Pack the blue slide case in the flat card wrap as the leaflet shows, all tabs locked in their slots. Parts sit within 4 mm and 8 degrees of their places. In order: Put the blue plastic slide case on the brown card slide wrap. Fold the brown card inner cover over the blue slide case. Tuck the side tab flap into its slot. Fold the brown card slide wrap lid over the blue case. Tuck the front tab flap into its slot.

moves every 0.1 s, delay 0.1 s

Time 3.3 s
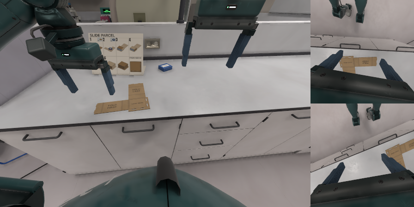C543 R532526322500600500400500508110e593498287 L449544317500600500400500508110e386523294

hold
B501500503
B503500511
B506499523
B509499536
B512499547
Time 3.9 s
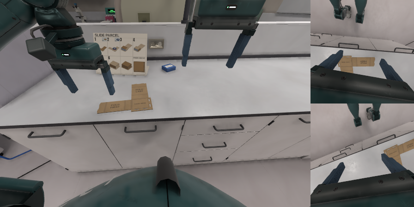C543 R531526322500600500400500507110e593498287 L448544316500600500400500507110e386523294

B515499556
B517499564
B518499571
B520498576
B521498580
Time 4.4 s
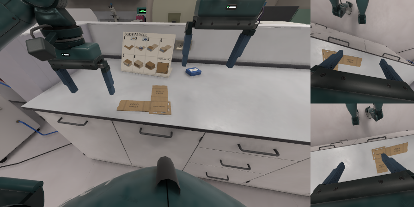C543 R531529324500600500400500502110e593501292 L449548314500600500400500503110e386526288

B521499581
B521499581
B520499579
B519499576
B518499569
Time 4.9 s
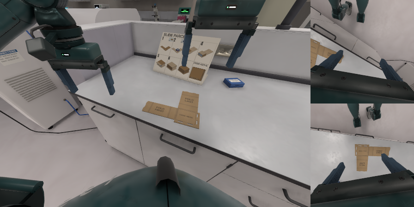C543 R532529323500600500400500504110e594501290 L450548315500600500400500505110e387526290

B516499562
B514499553
B511499543
B508499532
B505499520
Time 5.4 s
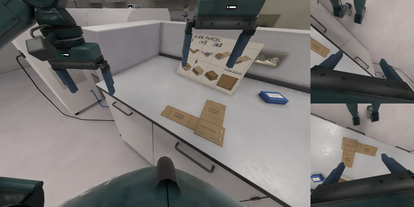C542 R535529322500600500400500508110e596501285 L452548316500600500400500508110e389526295

B502499509
hold
hold
hold
hold
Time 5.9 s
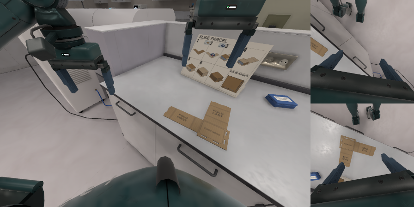C543 R537529321500600500400500508110e598501286 L455548316500600500400500509110e391526294

hold
R500500500500500501500
R498501500499501503500
R496503499497503507500
R494503499495504511500e509507498
R493503498494505515500e513508496
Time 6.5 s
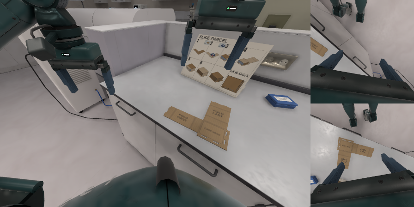C543 R536530321493600497401493511110e600502286 L455548316500600500400500509110e391526294

R491501499493508519500e516511495
R489499499491510522500e518514494
R488495501489512526500e520517492
R489490503488515529500e523519490
R492483506486518532500e525521487
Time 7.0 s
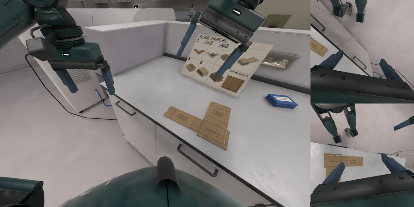C543 R531528321449585487417456534110e610510282 L455548316500600500400500509110e391526294

R496476511484520535500e526522484
R502470518482523537500e526524481
R512465526479527538500e526525478
R526461534477529540500e526526474
R543460541475531542500e525526471
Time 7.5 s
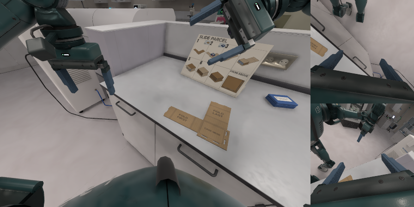C543 R534512331405531501481440578110e624523272 L455548316500600500400500509110e391526294

R561463548473534543500e524527467
R580471551472536543500e522525463
R599483551470537545500e520522458
R616498546470538545500e517519456
R631515537469539546500e513515454
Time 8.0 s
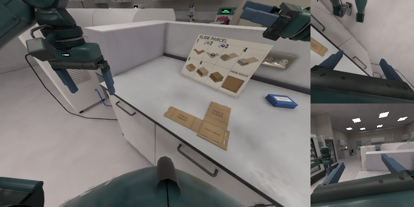C543 R579501357426473561563505578110e634535252 L455548316500600500400500509110e391526294

R637529524469538547500
R633537509470535549500
R618537498473531552500
R598532491477527556500
R577526489482523559500
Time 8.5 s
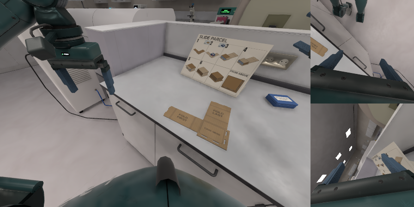C543 R642517361500484599544589515110e637539233 L455548316500600500400500509110e391526294

R560522487487520560500
R547525485490519559500
R538532481491519556500
R531539476490520552500
R524543471489521547500
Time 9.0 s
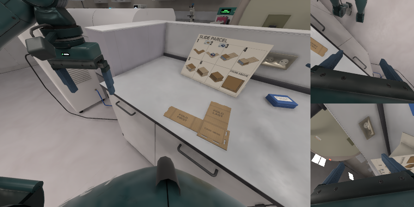C543 R667533352533523592446584498110e638538229 L455548316500600500400500509110e391526294

R518545468488520543500
R511543467489519539500
R506539466489518535500
R501533468489516530500
R498529470489515526500
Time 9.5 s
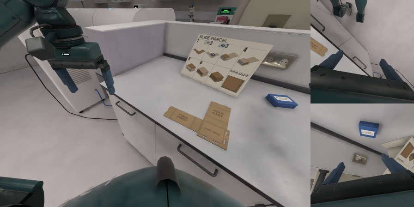C543 R672554334531563571406532512110e637538225 L455548316500600500400500509110e391526294

R496524473490513523500
R494519476492511519500
R494514480493509515500
R495510485495507511500
R497506490496505508500
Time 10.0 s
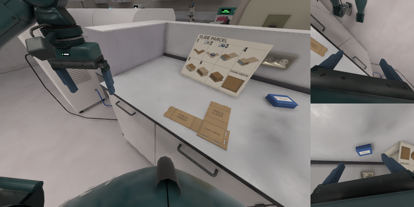C543 R669563323520580557404504528110e637538222 L455548316500600500400500509110e391526294

R498504494
R498501498499500502500
hold
hold
hold
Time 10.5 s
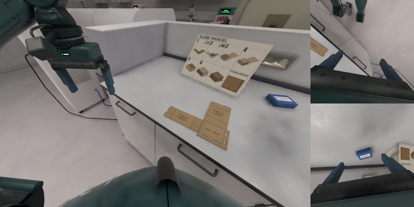C543 R669564321517582555405500530110e637538222 L455548316500600500400500509110e391526294

R503505507
R505510515501499500500
R506516523501498499500
R507518526501497499500
R509521529501496499500
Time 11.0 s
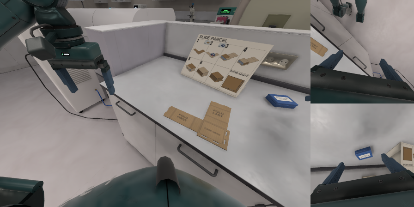C543 R671569328517581556404500528110e637538226 L455548316500600500400500509110e391526294

R510523530502497500500
R510524531502497500500
R511523531502497499500
R510521530501496499500e495504535
R509519528501497499500
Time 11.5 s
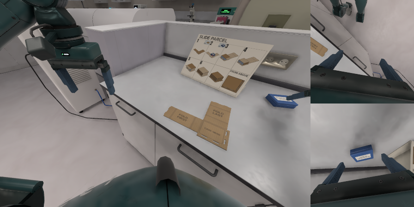C543 R676582345513580559402500521110e636542246 L455548316500600500400500509110e391526294

R508515524502498499500
R506514518501498499500
R504508510
hold
hold
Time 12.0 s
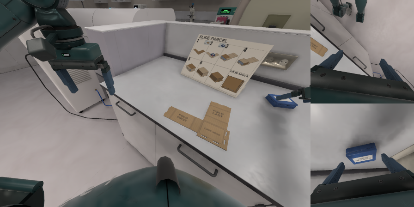C543 R679587353512579560402501518110e633544256 L455548316500600500400500509110e391526294

hold
R500500500
hold
R500502502
R501506505
R502511510
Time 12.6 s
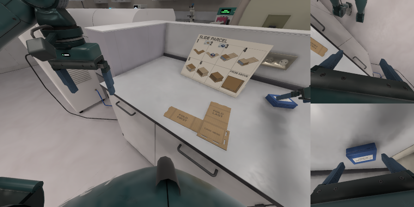C543 R679588354512579560402501518110e633544256 L455548316500600500400500509110e391527294

R502514513500500501500
R501516514
R501515514
R502514513
R502512511
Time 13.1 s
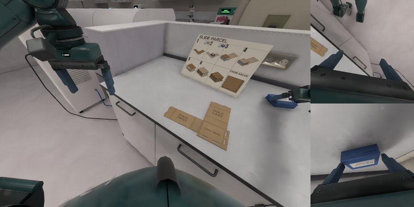C543 R680595360511579560402500518110e628547267 L455548316500600500400500509110e391526294

R501509507
hold
hold
hold
R500500500
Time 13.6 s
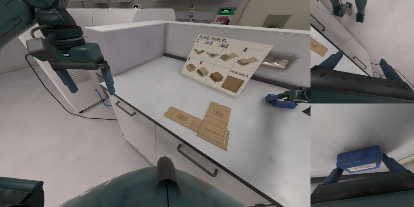C543 R680598363511579560402500518110e623549275 L455548316500600500400500509110e391526294

R500500501500500500494
R500500500
R500500500501500500494
hold
R500500500500500500494
hold
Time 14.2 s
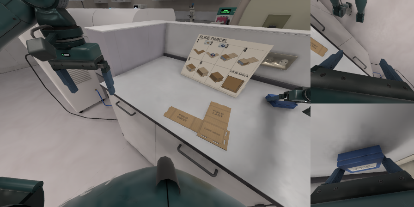C543 R680598363511579561402500518097e623549274 L455548316500600500400500509110e391526294

R499500501500500500494
R500500500
hold
hold
hold
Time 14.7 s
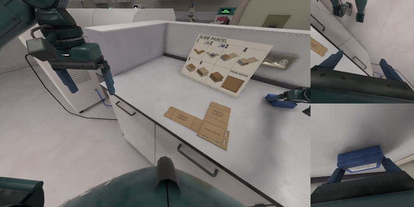C543 R680598363511579561402500518097e623549274 L455548316500600500400500509110e391526294

R499492498
R498484497
R496476495
R493474493
R488475489500499500500
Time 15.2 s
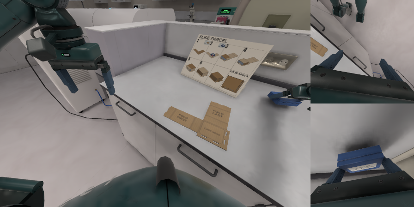C543 R679590361511579561402500518097e628546267 L455548316500600500400500509110e391526294

R483479485
R478482482
R473484481
R468486480500499501500
R464489480
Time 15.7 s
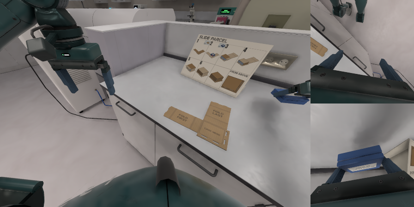C543 R668582353511579560402501518097e635543251 L455548316500600500400500509110e391526294

R461491481
R459492482500499500500
R457493483500498500500
R456495484
R454497486
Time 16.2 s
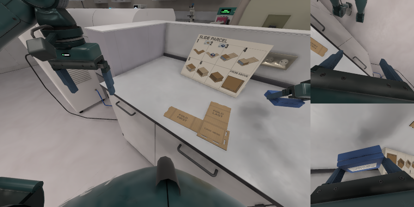C543 R645577342510579561401501516097e637540234 L455548316500600500400500509110e391526294

R452499487500499501500
R450500488
R449501489
R449501490500499500500
R449501492
